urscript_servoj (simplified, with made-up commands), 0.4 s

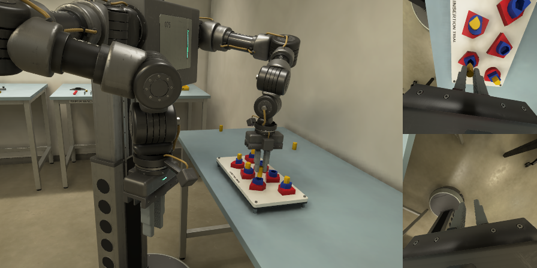R joints 84 78 -102 122 -76 -10 135, 345 -478 1006, 0 0 -100, -4 -100 0, 20. L joints 84 -1 -109 91 -71 -6 124, 451 1 961, 0 0 -100, 85 53 0, 15. Torso joints 885. Base. Camera 614 -898 1357, -37 88 -31, 91 40 4
right: servoj([1.4656, 1.3678, -1.7726, 2.1333, -1.3230, -0.1797, 2.3565])
right: rq_move(208)
left: servoj([1.4746, -0.0249, -1.9020, 1.5893, -1.2434, -0.1004, 2.1716])
left: rq_move(219)
set_torso([0.885])
set_base([0.000, 0.000, 0.0000])

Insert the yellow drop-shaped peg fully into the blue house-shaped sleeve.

left: servoj([1.4600, -0.0152, -1.9103, 1.5972, -1.2355, -0.1181, 2.1694])
left: rq_move(228)
set_base([0.000, 0.000, 0.0004])
